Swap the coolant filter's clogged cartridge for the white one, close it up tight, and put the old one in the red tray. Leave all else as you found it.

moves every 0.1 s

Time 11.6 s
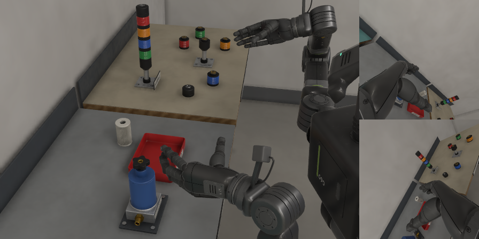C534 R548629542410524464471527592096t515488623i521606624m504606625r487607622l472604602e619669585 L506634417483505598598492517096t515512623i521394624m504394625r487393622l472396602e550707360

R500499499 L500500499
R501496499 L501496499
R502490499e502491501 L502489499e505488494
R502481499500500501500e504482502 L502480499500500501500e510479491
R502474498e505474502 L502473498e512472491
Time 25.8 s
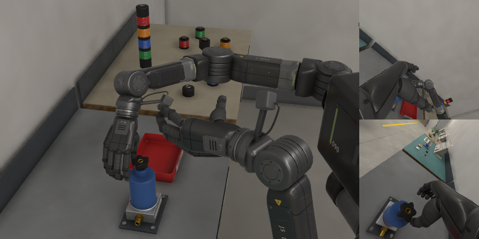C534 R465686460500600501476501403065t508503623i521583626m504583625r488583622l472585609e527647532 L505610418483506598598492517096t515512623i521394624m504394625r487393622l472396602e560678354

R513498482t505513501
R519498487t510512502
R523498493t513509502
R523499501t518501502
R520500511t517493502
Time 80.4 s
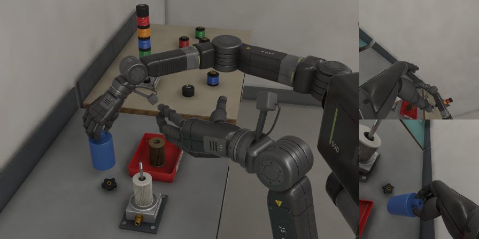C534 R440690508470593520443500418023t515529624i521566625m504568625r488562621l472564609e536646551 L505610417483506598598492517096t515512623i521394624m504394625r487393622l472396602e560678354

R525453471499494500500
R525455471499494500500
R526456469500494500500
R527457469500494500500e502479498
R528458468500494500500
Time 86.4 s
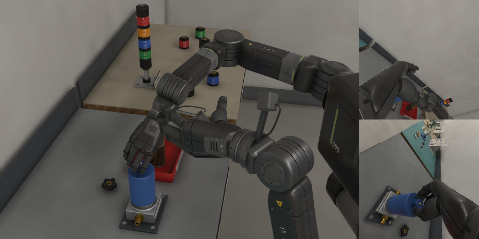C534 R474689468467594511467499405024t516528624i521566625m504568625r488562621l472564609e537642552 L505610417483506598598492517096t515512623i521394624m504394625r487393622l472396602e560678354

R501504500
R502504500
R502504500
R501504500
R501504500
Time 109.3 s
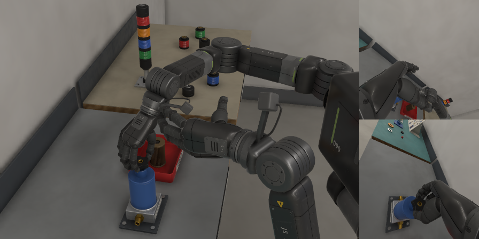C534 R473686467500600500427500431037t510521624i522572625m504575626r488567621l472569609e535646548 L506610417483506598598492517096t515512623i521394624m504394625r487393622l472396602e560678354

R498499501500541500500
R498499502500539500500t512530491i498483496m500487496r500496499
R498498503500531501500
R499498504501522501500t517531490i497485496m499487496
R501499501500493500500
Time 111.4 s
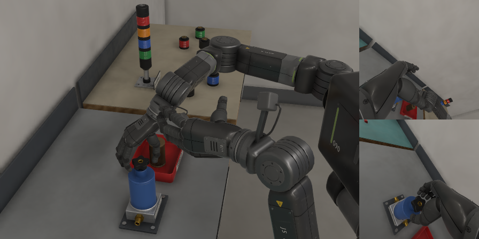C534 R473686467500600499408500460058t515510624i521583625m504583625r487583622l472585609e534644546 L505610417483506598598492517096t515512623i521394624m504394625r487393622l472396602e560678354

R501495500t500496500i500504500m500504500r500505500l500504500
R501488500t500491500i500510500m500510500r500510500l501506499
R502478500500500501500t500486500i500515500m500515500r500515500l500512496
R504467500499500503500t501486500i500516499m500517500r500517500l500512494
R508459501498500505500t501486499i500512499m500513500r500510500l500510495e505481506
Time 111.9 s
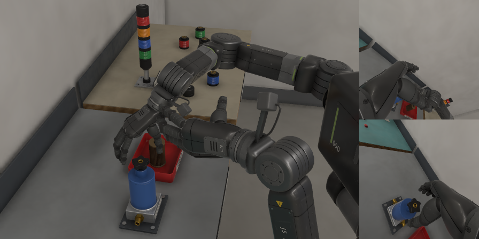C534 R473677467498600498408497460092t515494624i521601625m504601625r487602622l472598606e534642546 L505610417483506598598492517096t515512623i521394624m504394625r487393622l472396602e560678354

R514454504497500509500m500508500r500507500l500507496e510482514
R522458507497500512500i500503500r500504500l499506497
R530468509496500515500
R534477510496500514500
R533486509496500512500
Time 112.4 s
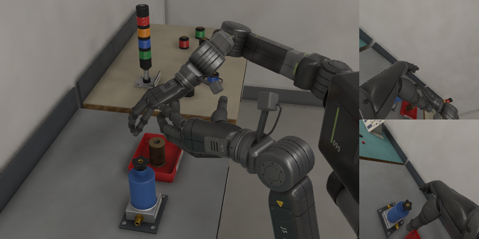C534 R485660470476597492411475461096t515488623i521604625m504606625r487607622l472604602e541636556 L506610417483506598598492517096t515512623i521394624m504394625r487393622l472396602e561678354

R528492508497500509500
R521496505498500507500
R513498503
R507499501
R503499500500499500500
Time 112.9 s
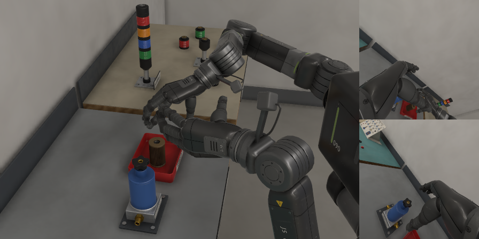C534 R492659472468594490414466462096t515488623i521604625m504606625r487607622l472604602e546638562 L505610417483506598598492517096t515512623i521394624m504394625r487393622l472396602e560678354

hold
hold
hold
hold
hold
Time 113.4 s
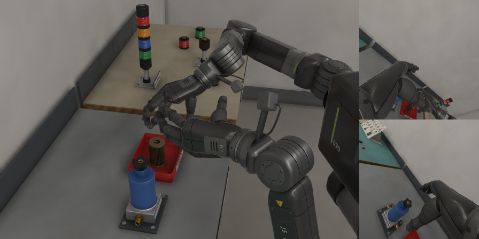C534 R492659472468594489414466461096t515488623i521604625m504606625r487607622l472604602e546638563 L505610417483506598598492517096t515512623i521394624m504394625r487393622l472396602e560678354

hold
hold
hold
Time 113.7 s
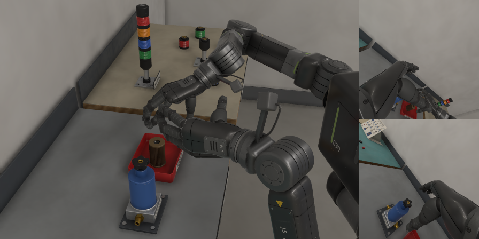C534 R492659472468594489414466461096t515488623i521604625m504606625r487607622l472604602e546638563 L505610417483506598598492517096t515512623i521394624m504394625r487393622l472396602e560678354

hold
hold
hold
hold
hold
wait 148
done
